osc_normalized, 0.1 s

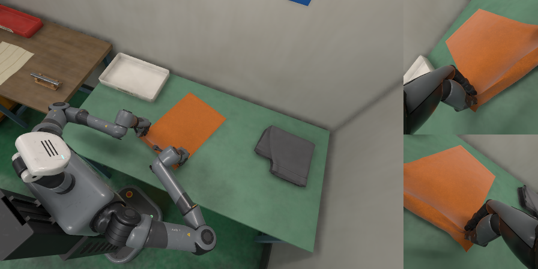R 433 -119 63, -25 0 -97, 97 1 -25, 0, tips 15 35 124, 24 51 125, 6 51 125, -13 47 121. L 424 126 60, -26 1 -97, -97 -1 26, 0, tips 17 -36 124, 24 -52 126, 6 -52 124, -13 -48 121. Base. Camera 178 -403 1162, 38 24 -90, 65 -75 8

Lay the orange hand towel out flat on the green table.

[0.009, 0.003, 0.006, 0.000, 0.007, -0.002, 1.00, 0.000, 0.000, 0.000, 0.000, 0.000, 0.000, 0.000, 0.000, 0.000, 0.000, 0.000, 0.000, 0.014, -0.003, 0.005, -0.005, 0.008, 0.000, 1.00, 0.000, 0.000, 0.000, 0.000, 0.000, 0.000, 0.000, 0.000, 0.000, 0.000, 0.000, 0.000, 0.000, 0.000, 0.000]
